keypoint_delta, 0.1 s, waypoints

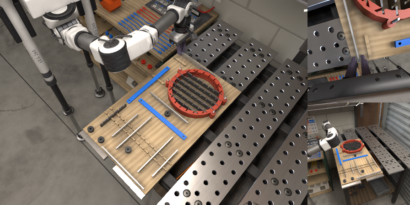R 139 818 782, 8 99 -9, -70 -1 -71, 14. Base. Camera 859, 1 85 52, 100 -1 0

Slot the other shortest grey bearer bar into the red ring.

R509482491482502518482502518
